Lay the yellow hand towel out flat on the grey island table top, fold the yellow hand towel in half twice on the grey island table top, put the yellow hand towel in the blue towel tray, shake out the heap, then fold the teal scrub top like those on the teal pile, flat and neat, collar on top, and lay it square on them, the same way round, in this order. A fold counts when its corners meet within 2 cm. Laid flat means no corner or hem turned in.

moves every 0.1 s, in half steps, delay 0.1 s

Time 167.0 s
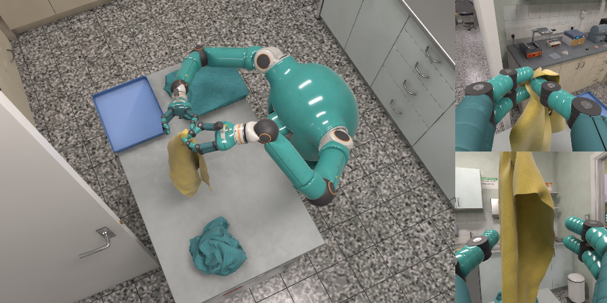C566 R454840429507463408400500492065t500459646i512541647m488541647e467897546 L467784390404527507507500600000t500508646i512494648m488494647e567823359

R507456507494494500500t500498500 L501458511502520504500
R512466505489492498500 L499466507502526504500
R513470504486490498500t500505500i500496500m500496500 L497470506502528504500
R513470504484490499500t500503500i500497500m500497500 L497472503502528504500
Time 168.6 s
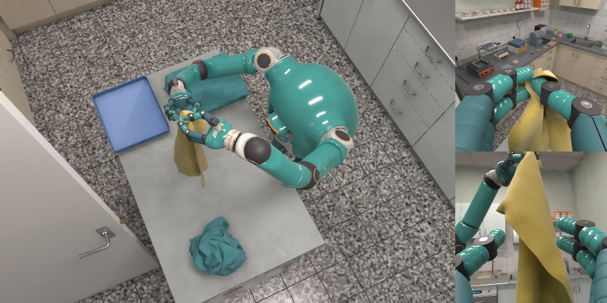C566 R459822432519443420403500477056t500463646i512536647m488536646e467905531 L467768395416520551552500586000t500508646i512494648m488494647e556819371

hold
hold
hold
hold
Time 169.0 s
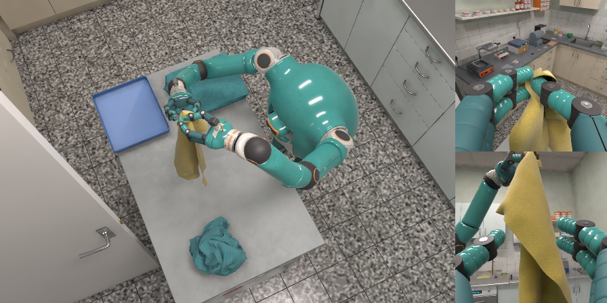C566 R459822432519443420403500477056t500463646i512536647m488536646e467905531 L467768395416520550552500586000t500508646i512494648m488494647e556819371

hold
hold
hold
hold
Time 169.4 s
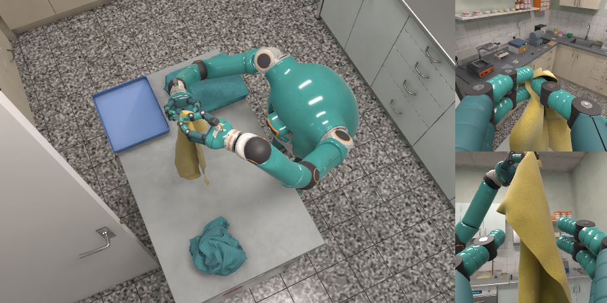C566 R459822432519443420403500477056t500463646i512536647m488536646e467905531 L467768395416520550552500586000t500508646i512494648m488494647e556819371

L501500499500494500500
L503500494500486500500
L504500493500482500500
L504502493500482500500
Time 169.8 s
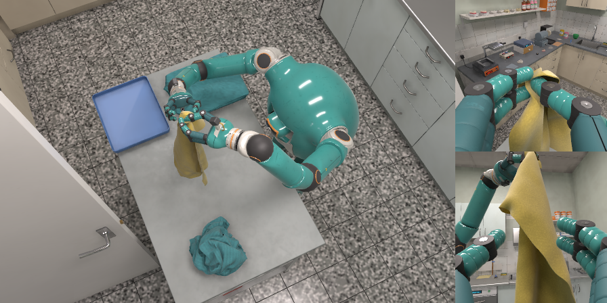C566 R459822432519443420403500477056t500463646i512536647m488536646e467905531 L467768394413520545546500589000t500508646i512494648m488494647e557819369

L502502491500482500500
L502502491500482500500
L504498493500482500500
L504500493500482500500
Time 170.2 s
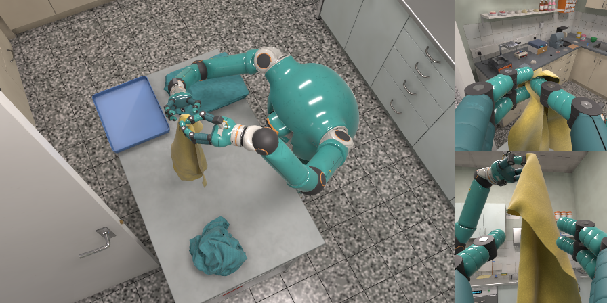C566 R459822432519443420403500477056t500463646i512536647m488536646e467905531 L467768392408520533533500594000t500508646i512494648m488494647e561819366

L502500491500482500500
L501500490500482500500
L502500491500482500500
L502500491500482500500
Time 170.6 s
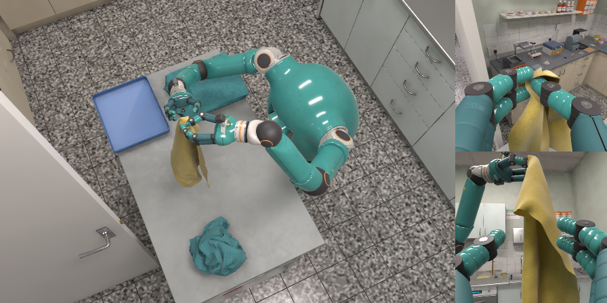C566 R459822432519443420403500477056t500463646i512536647m488536646e467905531 L468768390404520518519500598000t500508646i512494648m488494647e564818365

L502500491500482500500
L501502493500484497500
L501502496501490499500
L500500500500496500500
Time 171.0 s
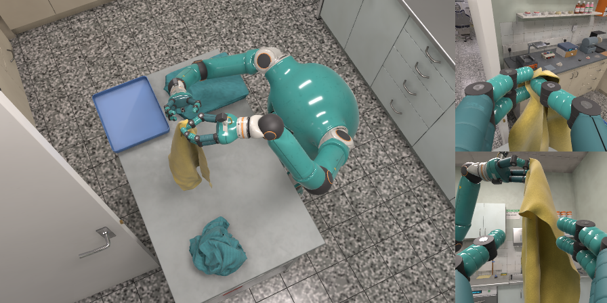C566 R459822432519443420403500477056t500463646i512536647m488536646e467905531 L468768388403521508508500600000t500508646i512494648m488494647e566816366

hold
hold
hold
L500500500
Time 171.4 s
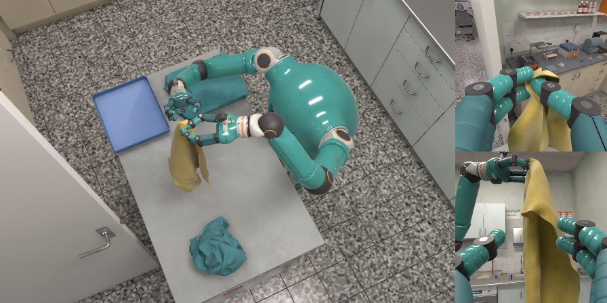C566 R459822432519443420403500477056t500463646i512536647m488536646e467905531 L468768388402521507507500600000t500508646i512494648m488494647e566816366

hold
hold
hold
hold
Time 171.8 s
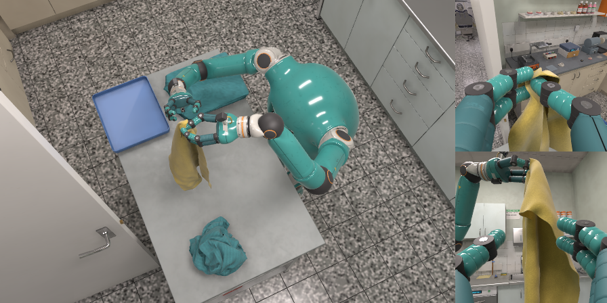C566 R459822432519443420403500477056t500463646i512536647m488536646e467905531 L468769388402521507507500600000t500508646i512494648m488494647e566816366

hold
hold
hold
hold
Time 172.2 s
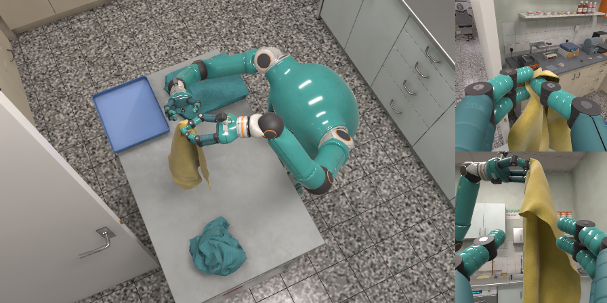C566 R459822432519443420403500477056t500463646i512536647m488536646e467905531 L468769388402521507507500600000t500508646i512494648m488494647e566816366

hold
hold
hold
hold
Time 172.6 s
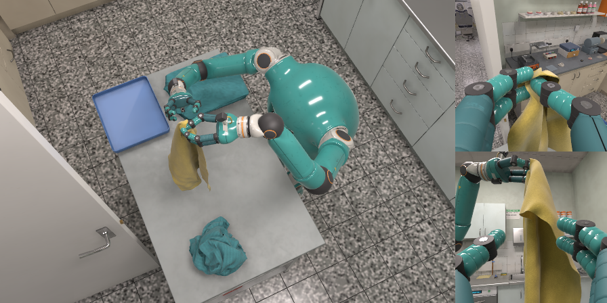C566 R459822432519443420403500477056t500463646i512536647m488536646e467905531 L468769388402521507507500600000t500508646i512494648m488494647e566816366

hold
hold
hold
hold
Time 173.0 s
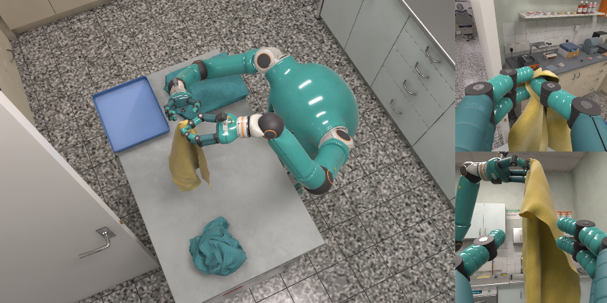C566 R459822432519443420403500477056t500463646i512536647m488536646e467905531 L468769388402521507507500600000t500508646i512494648m488494647e566816366

hold
hold
hold
hold
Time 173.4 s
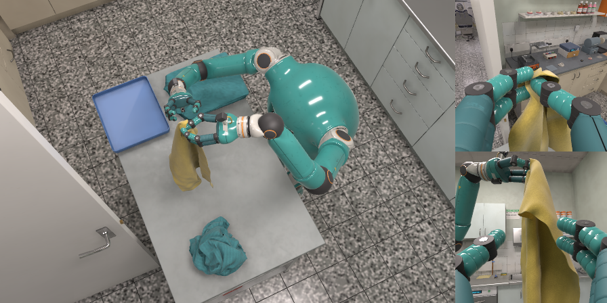C566 R459822432519443420403500477056t500463646i512536647m488536646e467905531 L468769388402521507507500600000t500508646i512494648m488494647e566816366

hold
hold
hold
hold
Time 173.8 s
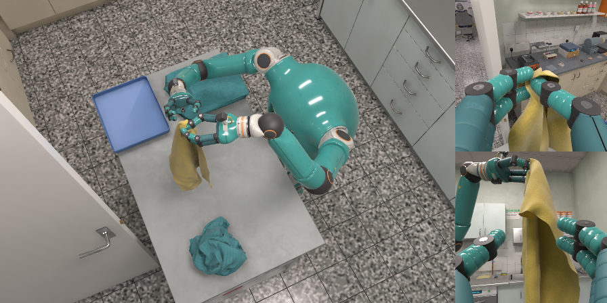C566 R459822432519443420403500477056t500463646i512536647m488536646e467905531 L468769388402521507507500600000t500508646i512494648m488494647e566816366

hold
hold
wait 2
R501498499499500499500t500501500i500499500 L500498500
R508490488493506499500t500503500i500498500m500498501 L500490500
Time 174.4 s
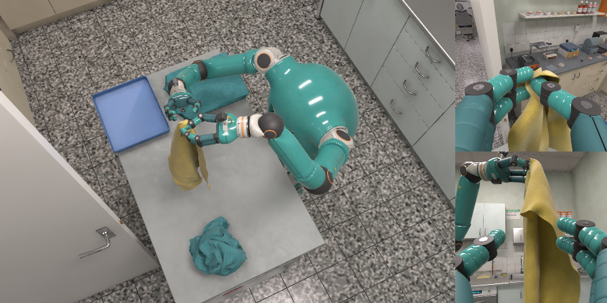C566 R459822432519443420403500477056t500463646i512536647m488536646e467905531 L468769388402521507507500600000t500508646i512494648m488494647e566816366

R516482477487512499500t500508499i500494500m500495500 L500482500
R520480469484514499500t500504499i500497500m500498500 L503480500
R521480468484514499500t500511498i500491499m500492499 L503480500
R520478469484516499500t500501500i500498500m500498500 L501478501
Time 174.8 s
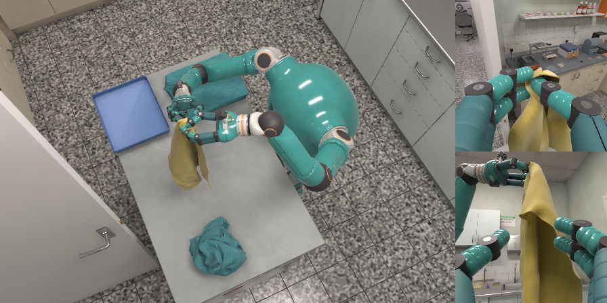C566 R462819427514437424401499483047t500469645i512532647m488533646e467906526 L468766388403521507508500600000t500508646i512494648m488494647e565815368

R520476469484516499500i500499500m500497500 L499480501
R515476468484516499500t500497501 L500480500
R515478468484516499500t500500501i500499500m500498500 L501480499
R517480469483514498500t500504500i500497500m500498500e510502444 L500480497
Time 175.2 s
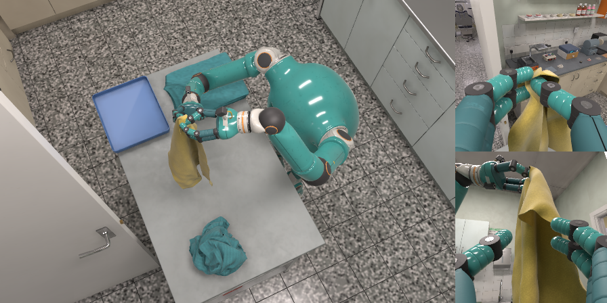C566 R466813420504427432400498497042t500470645i512529646m488529646e468908511 L469761388403521507508500600000t500508646i512494648m488494647e564811373

R518480468484514497500t500503500m500497500e509496449 L499480499
R520478469484516499500t500505499i500496500m500496500e509492449 L499480501
R518480471484514499500t500512497i500491498m500491498e508490453 L500482500
R510488482490508499500t500499500i500499500m500499500 L501488499
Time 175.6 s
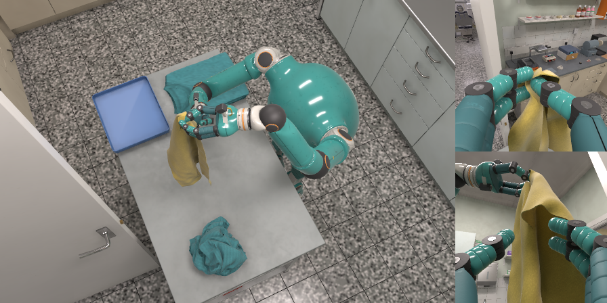C566 R470808414496419441400499508034t500475645i512526646m488526646e470907501 L468756388403521507508500600000t500508646i512494648m488494647e563808378

Rt500496501i500502501 L500496500
Ri500504501
R500500500m500502501
hold
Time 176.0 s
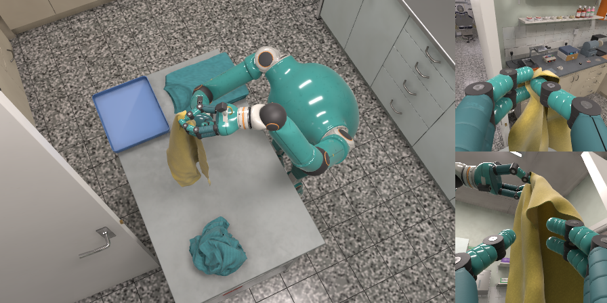C566 R471807412494418443401500510035t500473645i512525647m488525646e470906500 L468755388403521507507500600000t500508646i512494648m488494647e563808378

hold
hold
hold
R500498500
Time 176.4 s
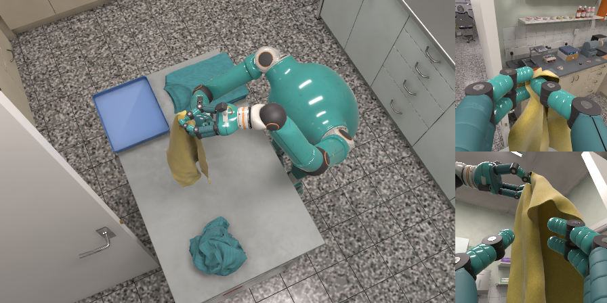C566 R471807412494418443400500510036t500473645i512526647m488526647e470906500 L468755388402521507507500600000t500508646i512494648m488494647e563808378

R497488492
R495478485
R495474482
R495474482
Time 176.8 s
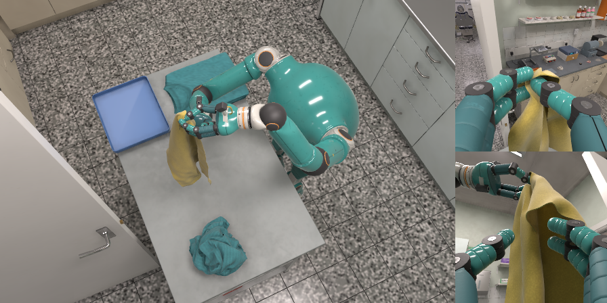C566 R470804410494418443400500510036t500473645i512526647m488526647e470904498 L468755388402521507507500600000t500508646i512494648m488494647e563808378

R495472482
R495470482
R496472480
R496474480
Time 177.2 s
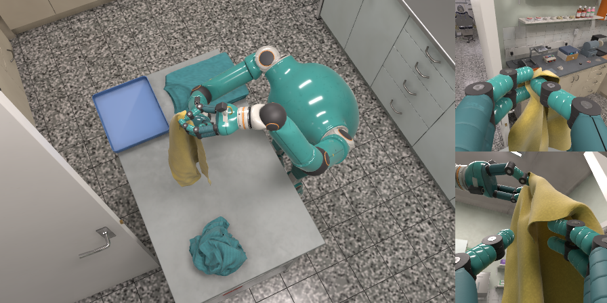C566 R469797405494418443400500510036t500473645i512526647m488526647e469897493 L468755388402521507507500600000t500508646i512494648m488494647e563808378

R496474480e502480477
R495476482
R497486489
R500494497
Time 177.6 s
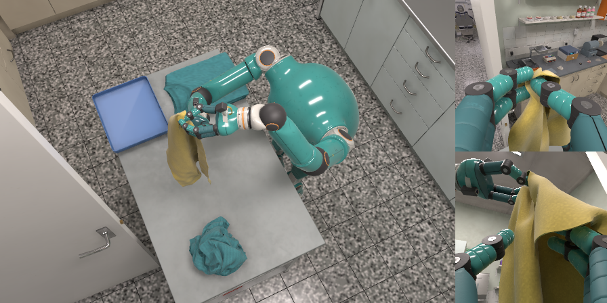C566 R468792402494418443400500510036t500473645i512526647m488526647e469893488 L468755388402521507507500600000t500508646i512494648m488494647e563808378

hold
hold
hold
hold
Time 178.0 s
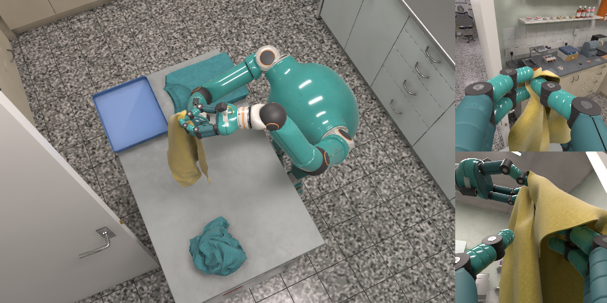C566 R468792402494418443400500510036t500473645i512526647m488526647e469893488 L468755388402521507507500600000t500508646i512494648m488494647e563808378

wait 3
Ri500499500m500499500
Rt500509500i500491500m500491500
Rt500502500i500498500m500498500
Rt500508498i500494498m500494498
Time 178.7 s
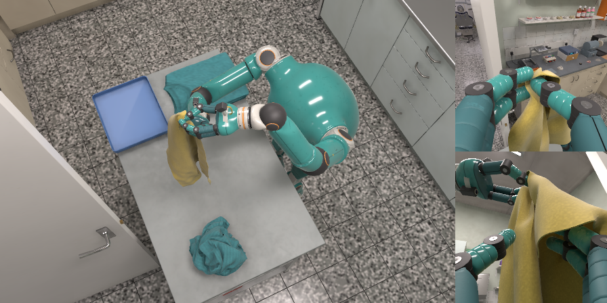C566 R468792402494418443400500510026t500478645i512521647m488521647e469893488 L468755388402521507507500600000t500508646i512494648m488494647e563808378

Rt500505500i500495500m500495500
Rt500504500i500496500
Rt500503501i500497501
Rt500501500i500499500m500499500
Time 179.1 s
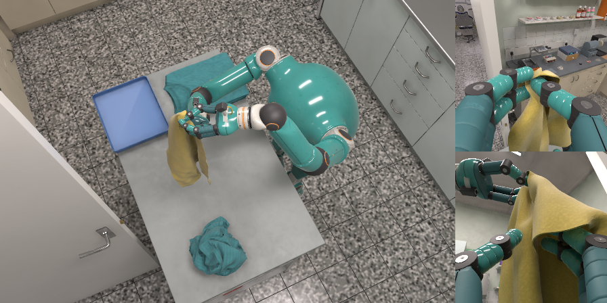C566 R468792402494418443400500510018t500482645i512517646m488517647e469893488 L468755388402521507507500600000t500508646i512494648m488494647e563808378

Rt500508498i500494499m500494498
Rt500502500i500498500m500498500
Rt500504499i500496499m500496499
Rt500498501i500501501m500501501
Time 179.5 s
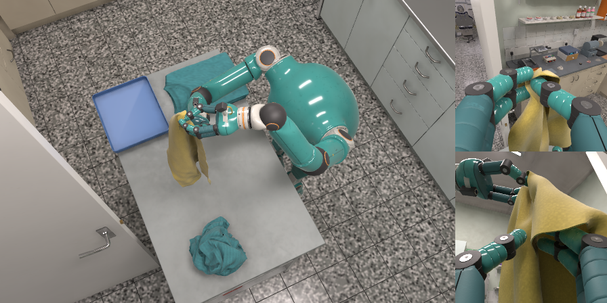C566 R468792402494418443400500510012t500486645i512514647m488514646e469893488 L468755388402521507507500600000t500508646i512494648m488494647e563808378

hold
Rt500503501i500497501m500496501
Ri500495500
Ri500494500m500495500
Rt500505500i500494499m500494499
Rt500505500i500494500m500494500
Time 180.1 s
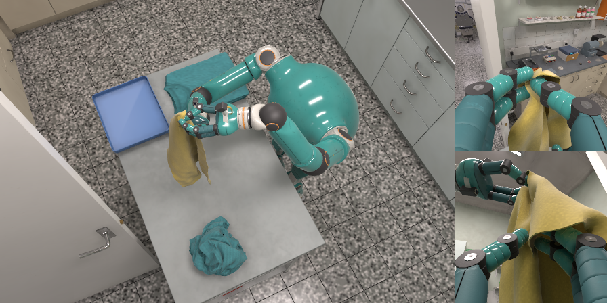C566 R468792402494418443400500510003t500489645i512510647m488510647e469893488 L468755388402521507507500600000t500508646i512494648m488494647e563808378

Rt500505500i500495500m500495500
Rt500505500i500495500m500495500
Rt500506500i500494500m500494500
Rt500503499i500498499m500497499
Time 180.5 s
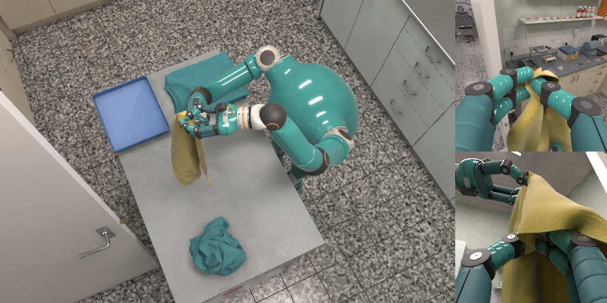C566 R468792402494418443400500510000t500492647i512506648m488506648e469893488 L468755388402521507507500600000t500508646i512494648m488494647e563808378

Rt500510495i500492496m500491496
Rt500517491i500486493m500486493
Rt500520489i500483492m500483492
Rt500520490
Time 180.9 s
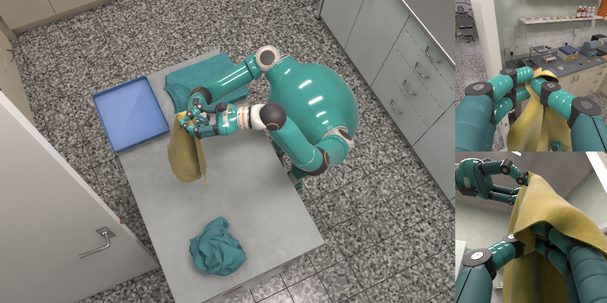C566 R468792402494418443400500510000t500493646i512504647m488505648e469893488 L468755388402521507507500600000t500508646i512494648m488494647e563808378

hold
hold
hold
hold
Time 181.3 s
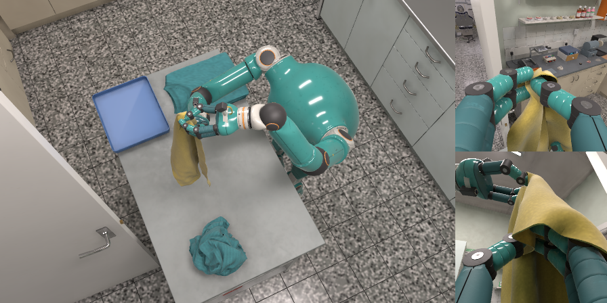C566 R468792402494418443400500510000t500493646i512504647m488504648e469893488 L468755388402521507507500600000t500508646i512494648m488494647e563808378

hold
hold
hold
R496500510508494494500 L503510500
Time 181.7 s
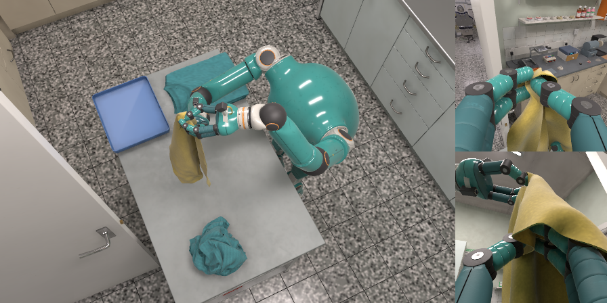C566 R468792402494418443400500510000t500493646i512504647m488504648e469893488 L468755388402521507507500600000t500508646i512494648m488494647e563808378

R493502520518486486500 L507522501500498500500
R490502526520484483500 L509528502500498497500
R490504526522484482500 L507528504500498497500
R490506523523482483500 L506528503500498497500
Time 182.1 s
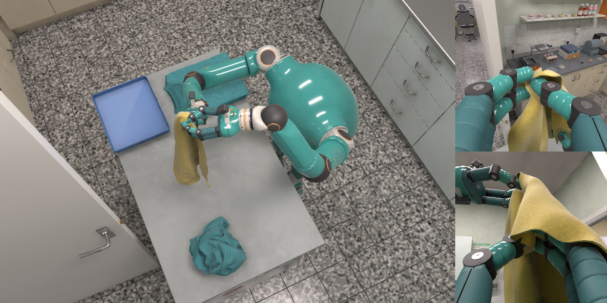C566 R467793406492427432401511500000t500493646i512504647m488504648e461880506 L470761388403522506506500600000t500508646i512494648m488494647e565811372

R490506523522482485500 L506526503
R490504523520482483500 L506526503500498497500
R490502523522484482500 L506526503
R491500525523484483500 L506524503500498497500
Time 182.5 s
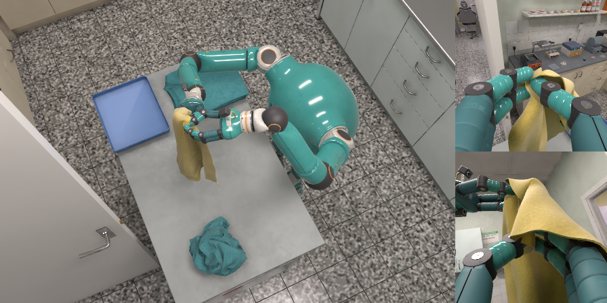C566 R464795410494438422403522491000t500493646i512504647m488504648e460871518 L471766389403523504504500600000t500508646i512494648m488494647e566813369

R491502525522484485500 L507526501e516508482
R493504523520482483500 L507528501500498497500
R491504522522482482500 L508528500
R490502523523484483500 L507528501500498497500
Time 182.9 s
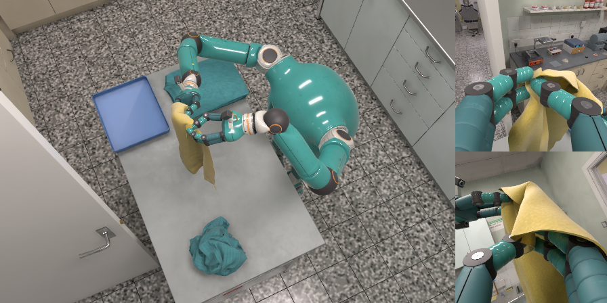C566 R463796416498454411409538482000t500494646i512504647m488504647e463855535 L473772389403525503503500600000t500508646i512494648m488494647e570816364

R490502523522486485500 L506526503500498497500
R493502520520490481500 L506526503500498497500
R495502514520494478500 L504528501501498496500
R498500511521498476500 L504528504501496496500
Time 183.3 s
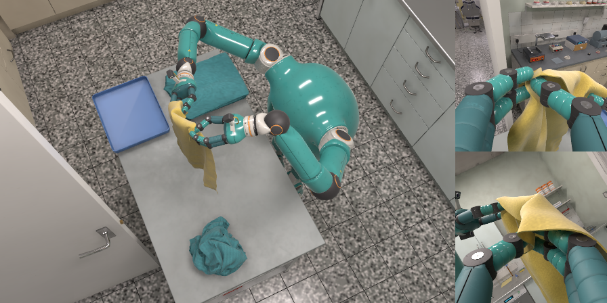C566 R461796420500468405417553482000t500494646i512504647m488504647e469842545 L474778390404527501501500600000t500508646i512494648m488494647e572818361

R495500512521500476500 L503528506500496497500
R494500513521500476500 L505530507500498497500
R494502513521500476500 L505530507501498496500
R495502512521500476500 L503528506500496494500
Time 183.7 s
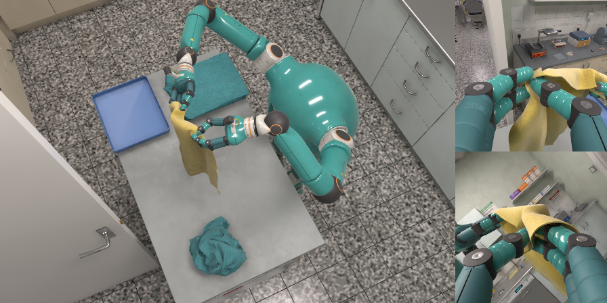C566 R460797422496481402427567490000t500494646i512504647m488504647e477830549 L475784391404529499499500600000t500508646i512494648m488494647e573820359

R496500513521498476500 L504528504
R495500514521498476500 L506528503500496497500
R495502512523500478500 L506530503500496497500
R495502512523500478500 L504530504501498496500
